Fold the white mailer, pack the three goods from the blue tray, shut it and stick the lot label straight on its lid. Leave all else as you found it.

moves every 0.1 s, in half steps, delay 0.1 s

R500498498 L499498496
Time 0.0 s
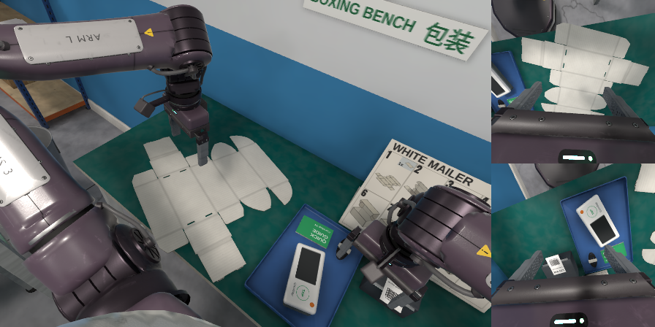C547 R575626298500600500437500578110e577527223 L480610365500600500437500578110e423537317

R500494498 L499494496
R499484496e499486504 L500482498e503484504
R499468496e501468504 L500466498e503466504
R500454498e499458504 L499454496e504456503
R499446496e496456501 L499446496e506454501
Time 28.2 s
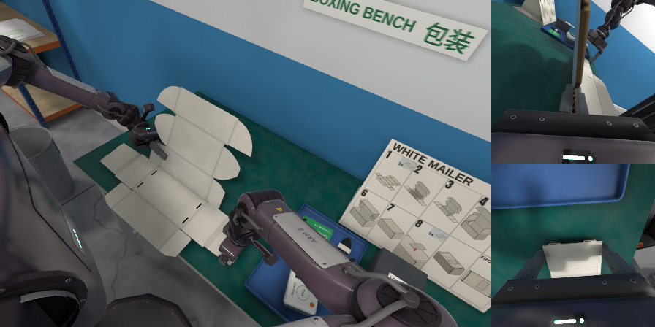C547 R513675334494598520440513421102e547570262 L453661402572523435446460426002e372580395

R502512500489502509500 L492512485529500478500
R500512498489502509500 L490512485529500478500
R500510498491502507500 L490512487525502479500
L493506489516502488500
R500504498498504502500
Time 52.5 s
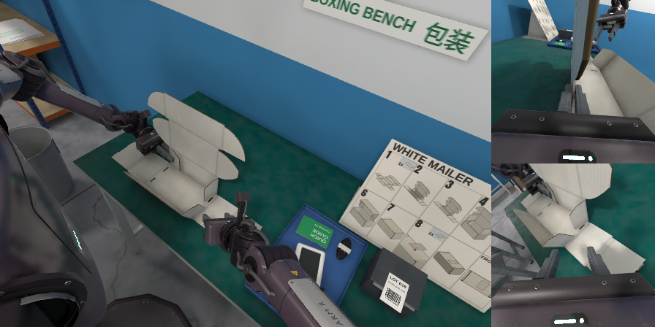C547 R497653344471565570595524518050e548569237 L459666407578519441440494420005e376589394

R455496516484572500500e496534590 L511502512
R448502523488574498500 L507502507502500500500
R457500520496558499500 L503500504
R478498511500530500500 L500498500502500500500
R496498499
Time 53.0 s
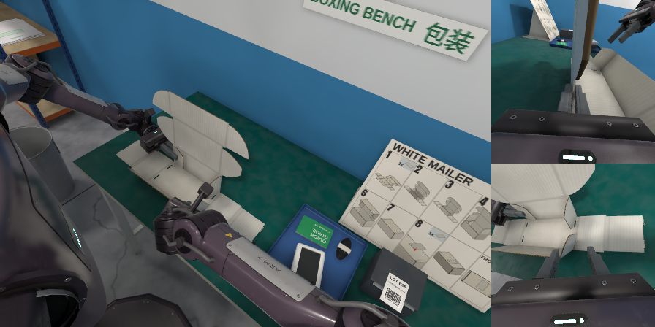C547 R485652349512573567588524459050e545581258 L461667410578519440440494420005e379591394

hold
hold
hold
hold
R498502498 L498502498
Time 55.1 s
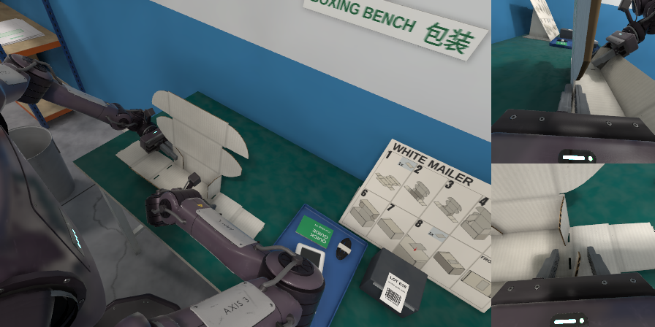C547 R490671368541570558582500442050e528598281 L461667410578519440440495420005e379591394

R514500530498502500500
R510500517
hold
hold
hold
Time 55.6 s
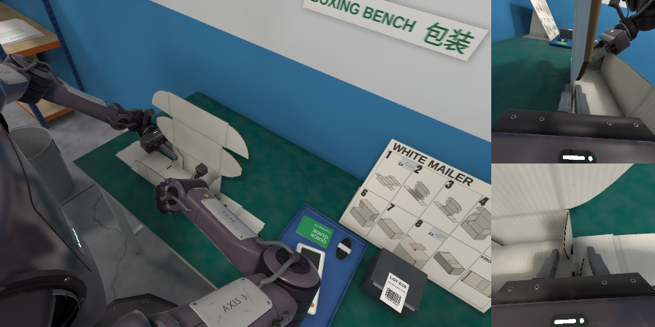C547 R492670374540572557581500442050e526598283 L461667410578519440440494420005e379591394

R500498498500500500460
R500500500500500500460
R500500500500500500460
hold
R500498498500500498460
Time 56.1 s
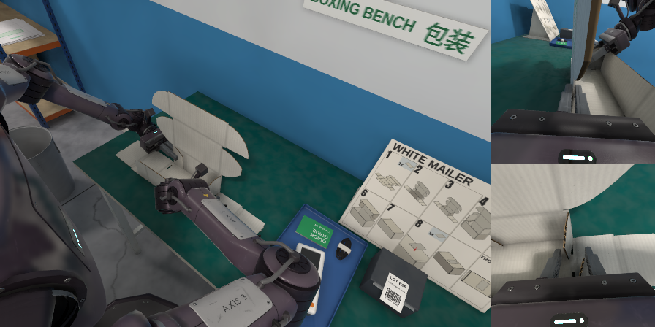C547 R492670374540572557582500442041e526598283 L461667410578519440440495420005e379591394

hold
hold
hold
hold
R501500496500502500500
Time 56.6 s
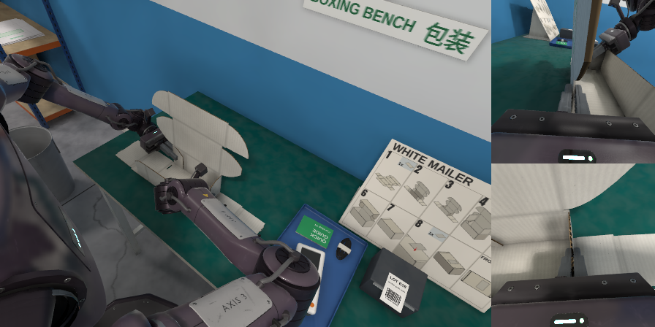C547 R492670374540572557582500442003e526598283 L461667410578519440440495420005e379591394

hold
hold
L500498498500500500539
hold
R500500498
hold
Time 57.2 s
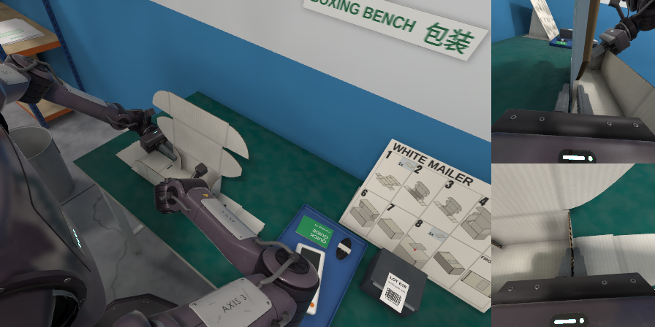C547 R492670374541572556581500442002e526598283 L461667410578519440440494420019e380591394

L501498496
hold
L490496503504500503500
L470496512507498507500
L455496520509496511500
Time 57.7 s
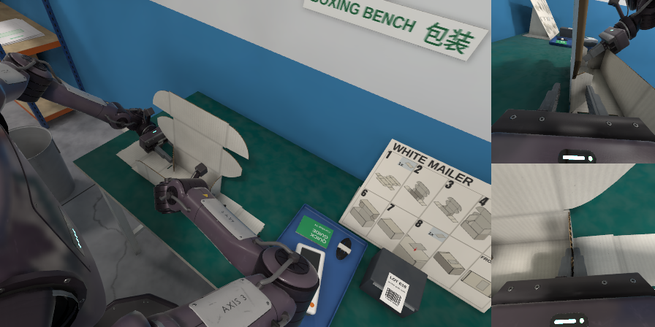C547 R492670374541572556581500442002e526599283 L459667410578521440440495420044e379590394

L449496521509498511500
L445498519510498513500
L439498518514500518500
L450498511512500516500
L477498503
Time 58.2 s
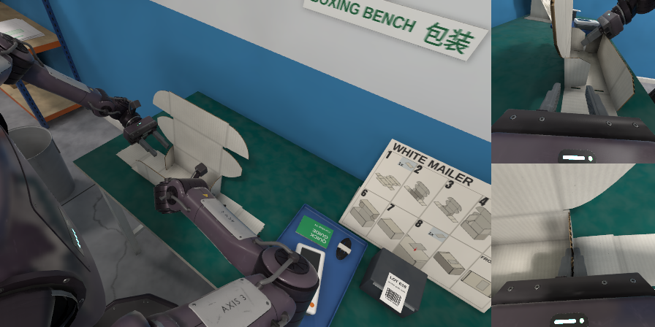C547 R492670374541572556581500442002e526599283 L446667416575536445442495418044e372579396

L496498497
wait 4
L500496498
hold
L500496498
hold
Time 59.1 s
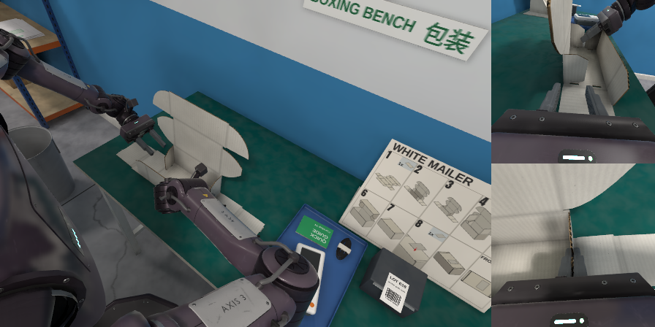C547 R492670374541572556581500442002e526599283 L443667417574539445443495418044e371576396

hold
L480498481496500487460
L462500467491500477460
L449502463490500472460
L446498452493500479500
L441496431495500489465
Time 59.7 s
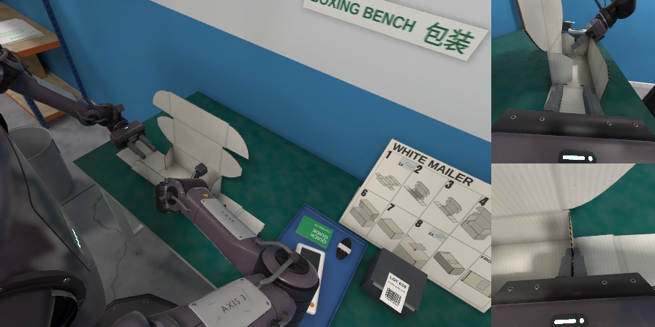C547 R492670374541572556581500442002e526599283 L435667410579524443442499419027e366583392

L452494419
L473498416
L500498437
L529498478
L545500510
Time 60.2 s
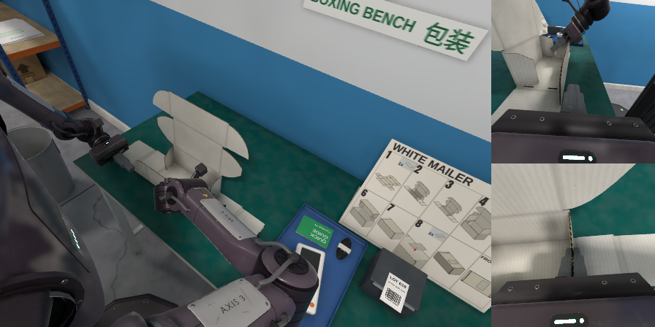C547 R492670374541572557581500442002e526598283 L427667393580521443442500418000e357578388

L547500525
L548498521
L551498509
L558498492
L557498481
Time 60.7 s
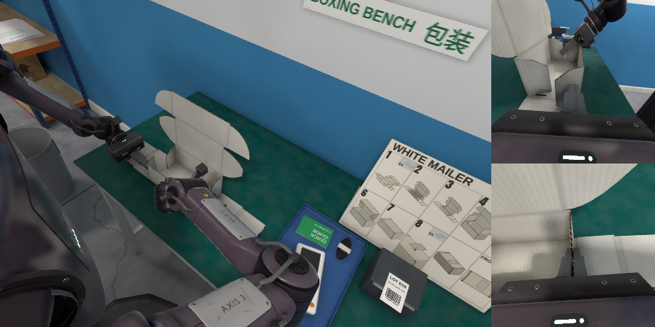C547 R493670374541572556581500441002e526599283 L441667397580521443442500419000e362581390

L548496474
L537496463
L521498464
L507498481
L489498505
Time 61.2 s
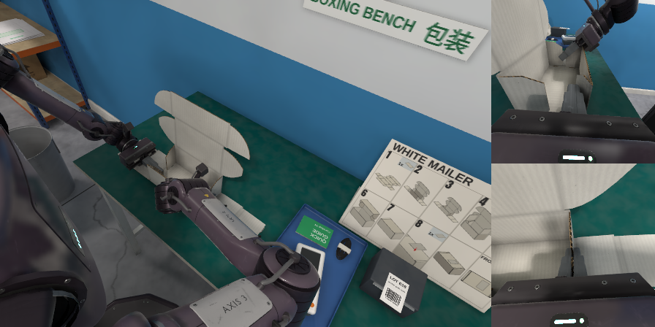C547 R493670374541572557581500442002e526598283 L451667390580521443442500419000e365581392

L468498530
L445496551
L429492563
L423486564499498504500
L425480559497496510500
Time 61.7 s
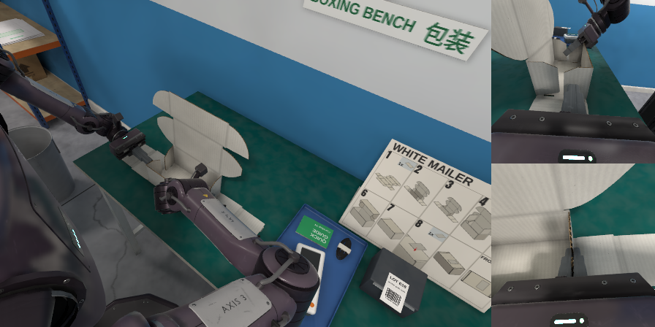C547 R492670374541572557581500442002e526598283 L438666402580521443442500418000e363582391

L437480550489488525500
L448482541478478545500
L454482538472470557500
L456486540472462559500
L454496540474458559500
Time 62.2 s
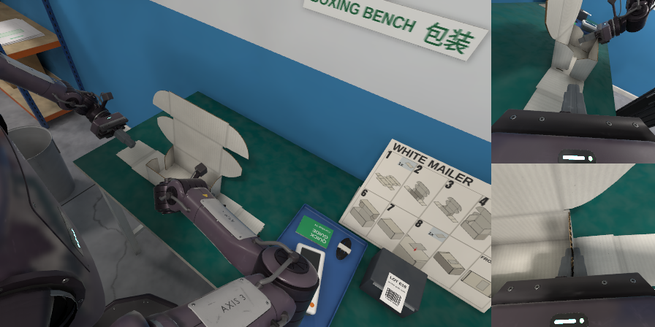C547 R492670374541572557581500442002e526598283 L423661415579537451460471413000e356570389

L450504540474456557500
L450508542473452553500
L452514542475448549500
L452520542480446546500
L452524542480444544500
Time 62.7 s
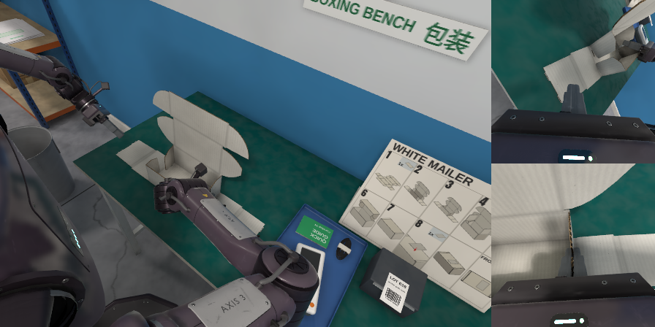C547 R492670374541572557581500442002e526598283 L408664428568569474529442424000e350561385

L463520531486454532500
L482508514494478515500
hold
hold
hold
R503500496503500504500 L507520493
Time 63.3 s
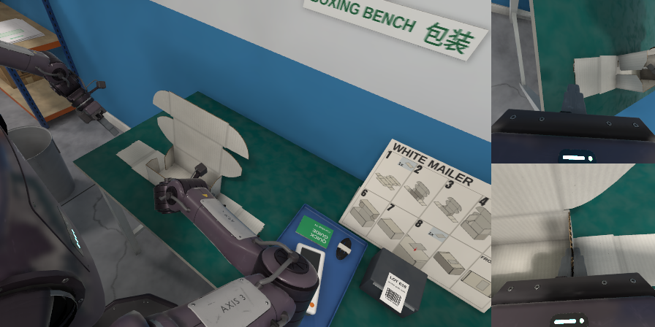C547 R492670374541572557581500442002e526598283 L402667433559579484558445440000e349560384

R503500496507500509500 L514538488
R503498496507500511500 L527530479
R504498497507498509500 L536510475
L541496467
R501498496502500502500 L539486467
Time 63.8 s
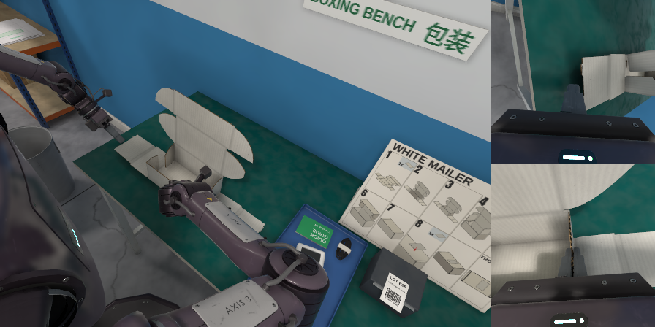C547 R493670374536572560581508442002e529595281 L407673430559579483558444440000e350562386

R498498498 L537472469
L541462467
L536458471
L534454474500500500500
L533454476
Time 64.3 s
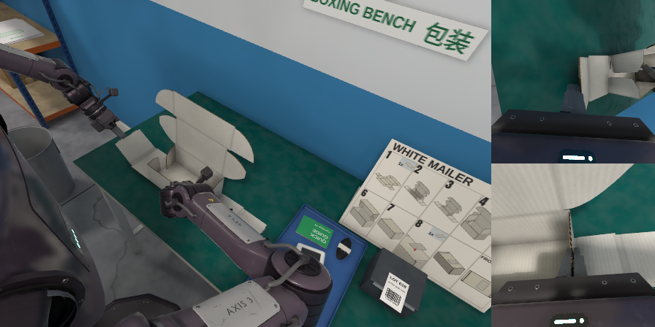C547 R494670373536572560581507442002e530595281 L417666423559579484558445440000e347558382

L531460478
L521474483
hold
hold
hold
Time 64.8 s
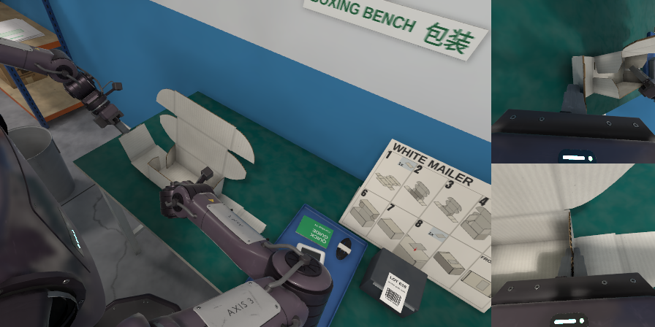C547 R494670373536572560581508442002e530595281 L422658419558580484559445440000e344555379

hold
hold
L502498498500500500540
L502498498500500500540
L501498496500500500540
L501498496500500500540
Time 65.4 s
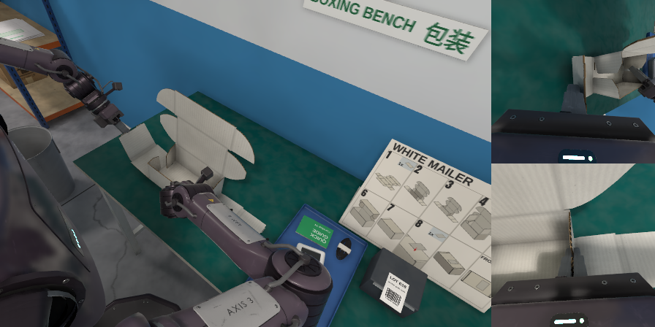C547 R493670373536571560581508442002e530595281 L422658419559579484558445440000e344556380

L501500496500502500540
L501500496500502500540
L501498496500500500500
hold
L501502496498500498500
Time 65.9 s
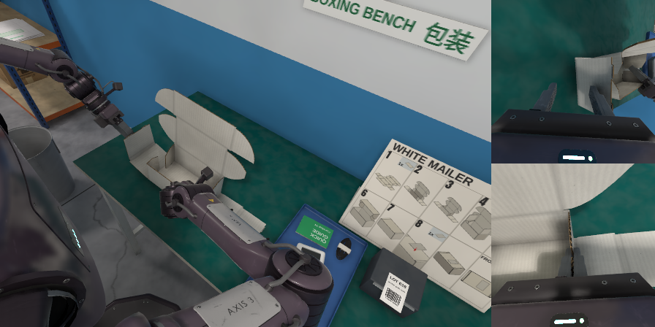C547 R493670373535571560581508443002e530595281 L423658419559579484558445440062e344556380

L506516489489504488500
L511530479481508479500
L513534476475508474500
L513532476475508474500
L520524474479508477500
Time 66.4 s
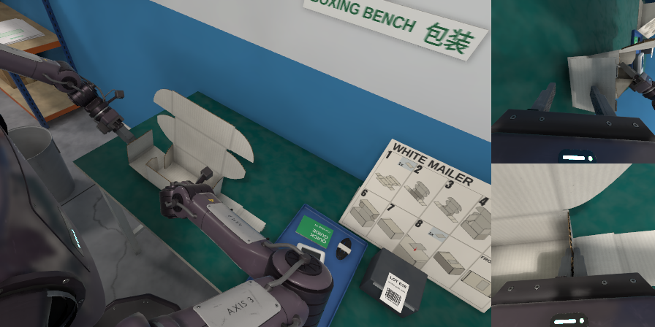C547 R493670373535572560582508443002e530595281 L425663416568568472547430446062e349560384

L526516469483506479500
L533506466484506482500
L535498466488504484500
R498498502498504498500 L532486474497502492500
R496498501495502493500 L523474479506500497500
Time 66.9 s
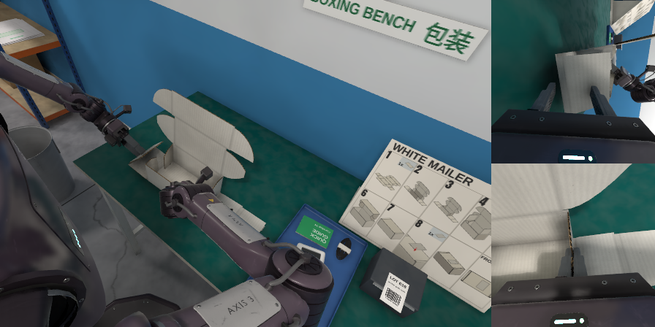C547 R493670373535572560582508443002e530595281 L432667409577548457529414457062e356568389

R496500501495502491500 L521468481512498500500
R496500499495502491500 L521468479514498500500
L523468477514500498500
L523472479515498496500
R500500498 L523476477515498496500
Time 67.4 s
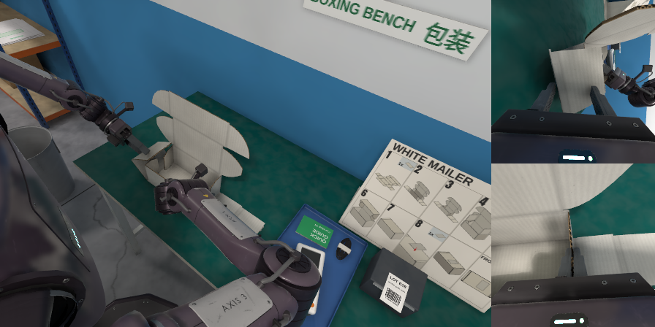C547 R492670374540571557581501442002e526598283 L438660404578551463528419449062e351563386

L525480477516498498500
L530486476516496502500
R500500498498500500500 L531492476515494508500
L529498480518490517500
L522500485521486523500
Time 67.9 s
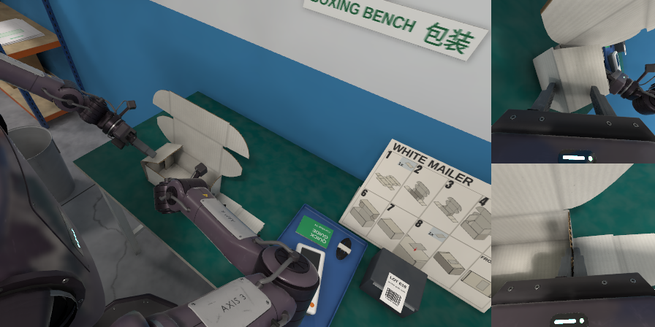C547 R492670374540572557581500442002e526598283 L445656398579555472530426440062e348559383

L515500490521484527500
L509502493522484529500
L507504495524484531500
L508506497524482531500
L508510499522482531500
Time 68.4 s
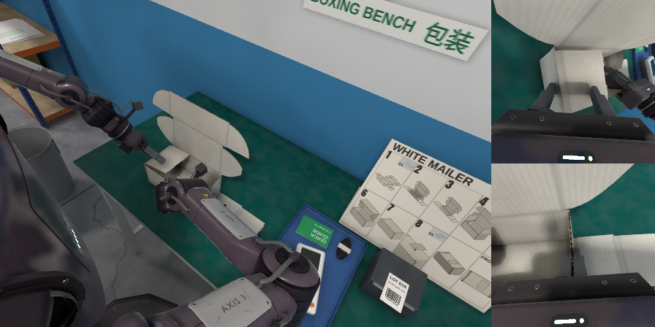C547 R492670374540572557582500442002e526598283 L450657396562578499557453433062e347557382

L506516499522482533500
L504518501524482533500
L502522502522484531500
L504530501517488522500
L504536503512490516500
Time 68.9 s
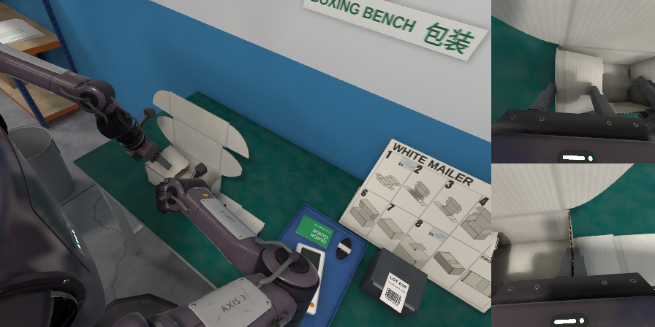C547 R492670374541572557581500442002e526598283 L451661396534591525577488438062e358567391

L497540506507492511500
L490538513503496510500
L481530522499498508500
L476516525497500504500
L484506516498500502500
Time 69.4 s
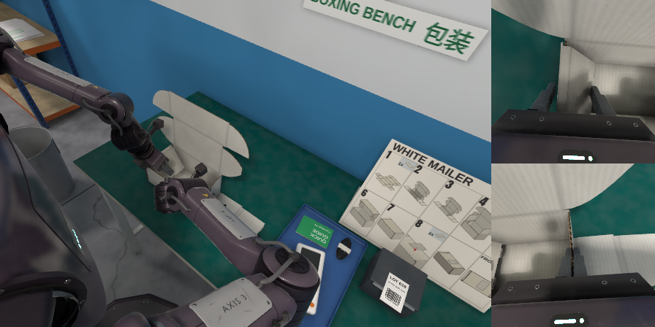C547 R492670374541572557581500442002e526598283 L450670400522592532581500442062e366573394

hold
L500498500
hold
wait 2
L498498498502500500493
hold
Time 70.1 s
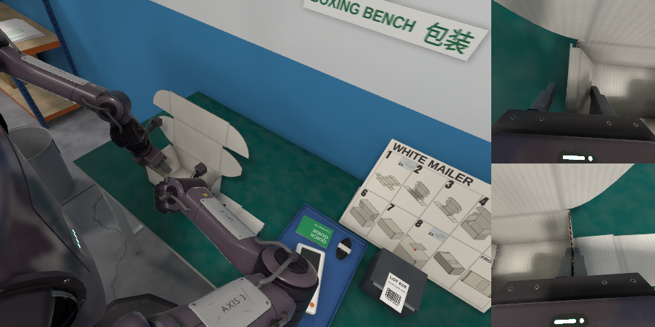C547 R492670374541572557581500442002e526599283 L448671402522593530581500441062e365573394

hold
L500500498500500500504
L500500498500500500504
L500498498500500500504
hold
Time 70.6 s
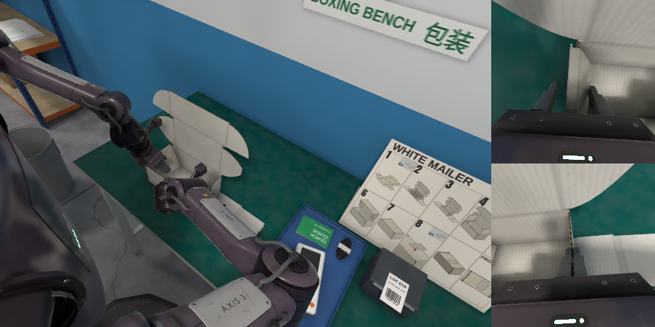C547 R492670374541572557581500442002e526598283 L448671402522593531581500441055e364573394

hold
L498498500500500500504
L498498500500500500504
L498498498500500500504
L500498498502500500504
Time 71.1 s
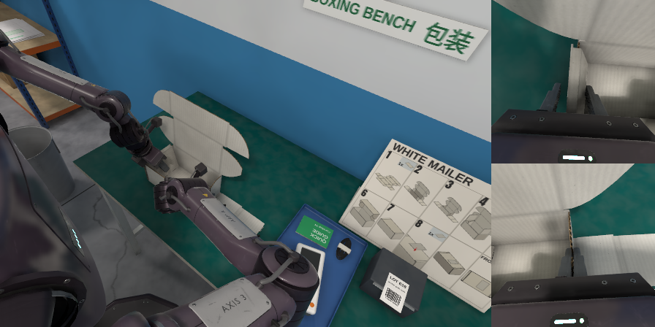C547 R492670374541572557581500442002e526598283 L448671402522593530581500441043e364572394

R503500496 L498500500502498502504
L498500500500498502504
L496498501502500500504
L494498501502500500504
L494500503502500502504
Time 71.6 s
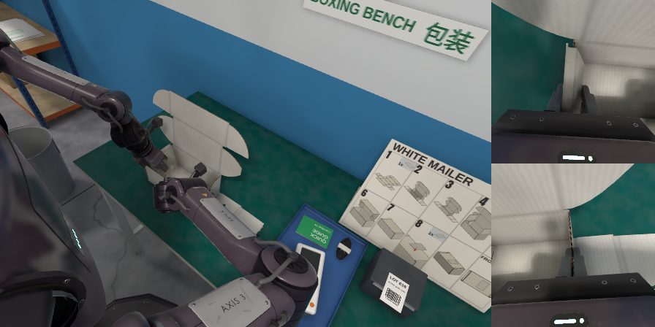C547 R492670374541572557581500441002e525599283 L448671401523593530581499441029e365573394

L494500503501500504504
L496500501502500502504
L496500499504500503504
L498502500504500503504
L498502500502500502504
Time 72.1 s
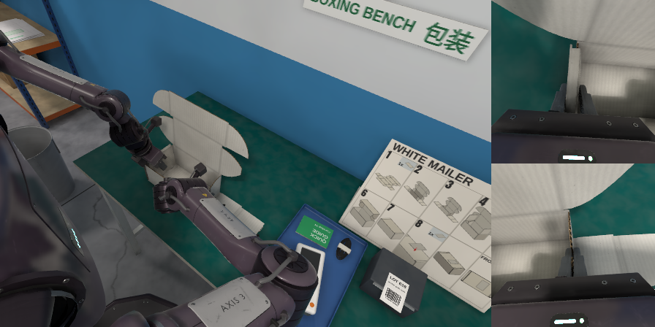C547 R492670374541571557581500442002e526598283 L448671402522593530581499442020e364572394

L498502498502500502504
L500502498502500502504
L503500496500500500504
hold
hold
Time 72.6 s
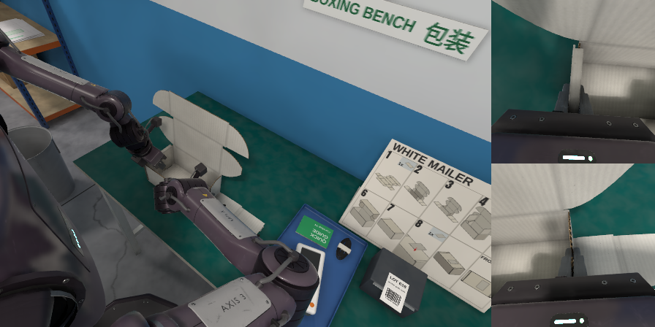C547 R492670374541571557581500442002e526598283 L447671402521593531581501442012e365573394

hold
L503510496500500500509
L503518496e509504505
L501524496e510506503
L500530498e508510501
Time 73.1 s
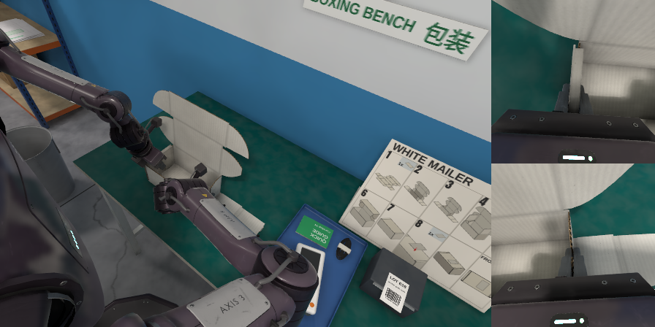C547 R492670374541571557581500442002e526598283 L447671402521593532581501442013e365573394

L500530498e506508503
L500516498
hold
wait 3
L501502496500500500490
L501498496
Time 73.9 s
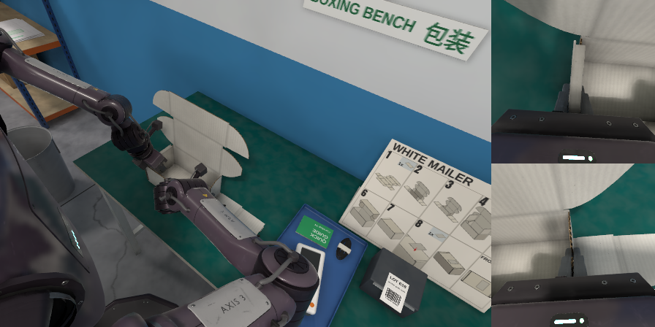C547 R492670374541571557581500442002e526598283 L447674402521593531581501442013e366573394

hold
hold
hold
hold
hold
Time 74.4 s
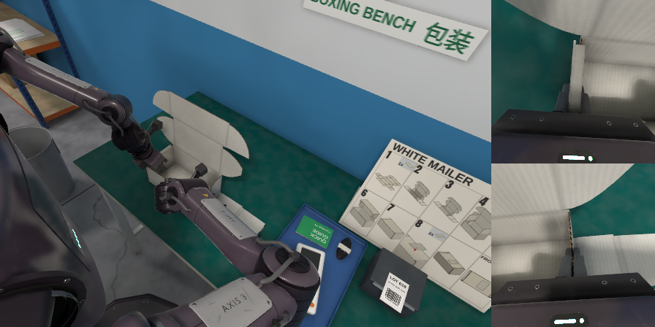C547 R492670374541572557581500442002e526598283 L447674402521593531581501442012e366573394

R498500498500500500533
hold
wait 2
R500498498 L500496498
hold
R500480498
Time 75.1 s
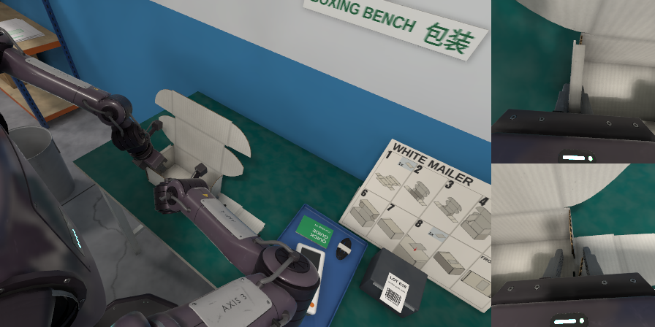C547 R492670374540572557581500442035e526598283 L447674402521593531582501442012e366573394

R498444500
R496420499
R498412500
R500432498
R502468498
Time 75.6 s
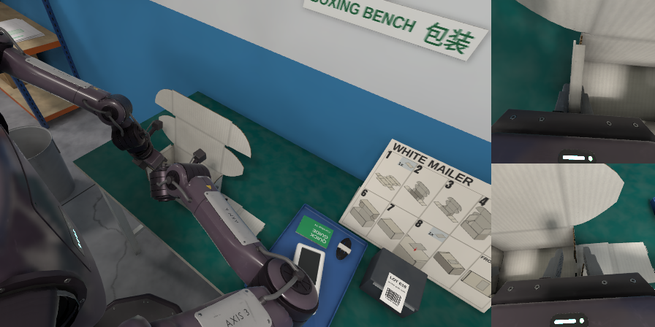C547 R492655374540572557582500442035e525603279 L447674402521593531581501442012e366573394

R500492498
hold
hold
hold
hold
R501496496
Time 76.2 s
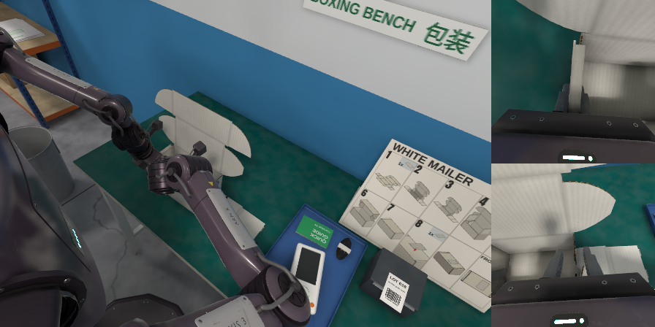C547 R492651374541572557581500442035e523606278 L447674402521593531581501442012e366573394

hold
hold
hold
R524496473498496512465 L496498501
R547494448495490522500 L491498505500502498500
R553492435497488526500 L489496505
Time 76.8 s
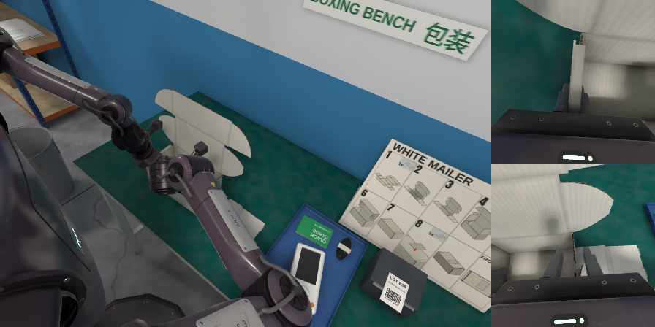C547 R494651373538573557582502443035e525606275 L447674403521593530581500442012e366573394

R547490436497488526500 L489494507
R546492440497488526500 L487496508500502500500
R548496444497486526500 L487498508
R551500448496488530500 L489498509
R555506451493490533500 L489498507
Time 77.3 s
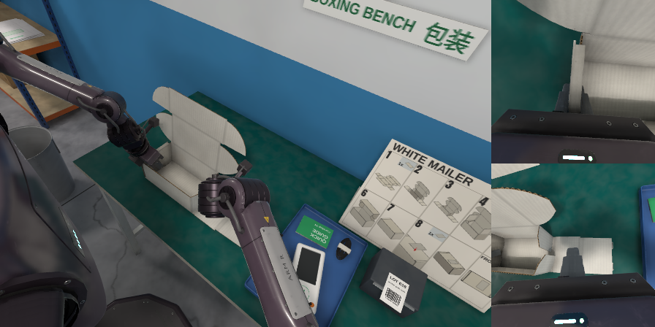C547 R508649356512581557586521453000e536601249 L444674405522593530580501440012e362571393

R557512451493490533500 L489500507500502500500
R555518453495490534500 L489500507
R548532458498490532500 L491498505
R539548467498492528500
R527568479501494522500
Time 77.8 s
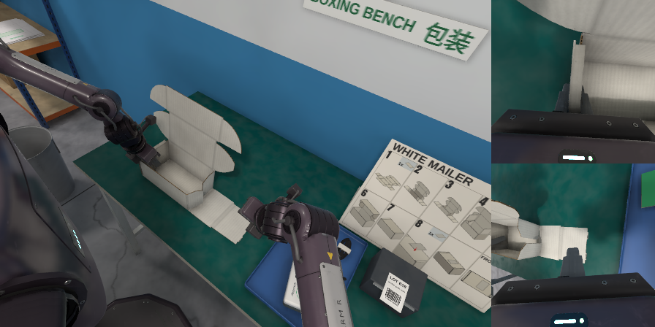C547 R523654344481583552580545459000e539596233 L441674407522593530580501440012e360569392

R517576490502496518500
R509550495501496510500
R502516498
hold
hold
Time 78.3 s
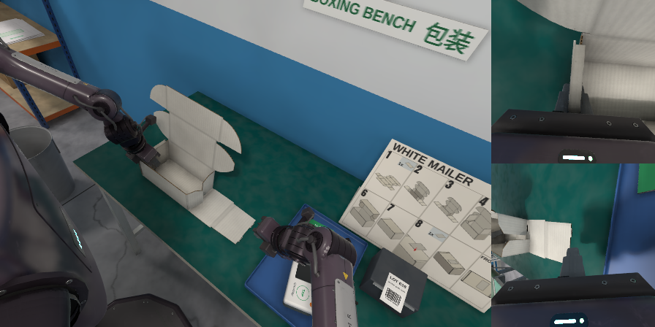C547 R528668341467579551574555462000e537599233 L441674407522593530580501440012e360569392

hold
hold
R494520503 L500498498497500496500
R487538508 L500498498493500491500
R478532517 L498498500493500489500
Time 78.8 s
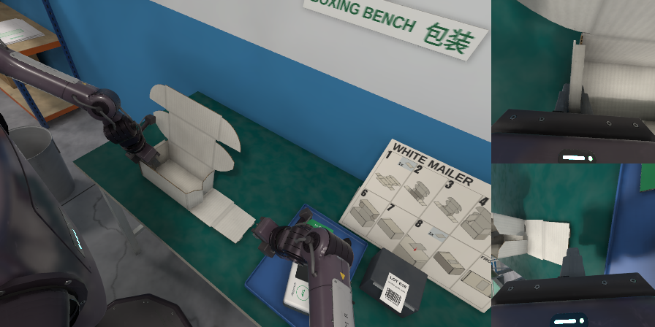C547 R527671342467579551574555462000e537600234 L441674407524593528580498440012e360569392

R469512524 L496498499493500489500
R460496527
R460484527
R467472524
R462460525
